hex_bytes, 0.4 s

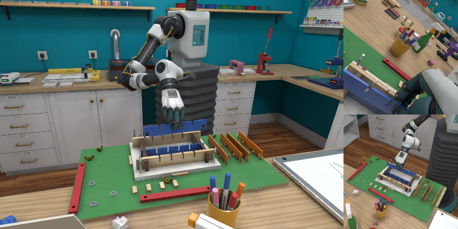R 24 370 767, 1 100 -6, 25 -6 -97, 0, tips 15 39 124, 24 53 125, 6 54 125, -10 43 56, -22 42 51. Base. Camera 522, 1 39 92, 100 -2 0

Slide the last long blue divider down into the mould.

7606DA9577E47FB7EDFFF800800800800800800800800800800800800800800800800800800
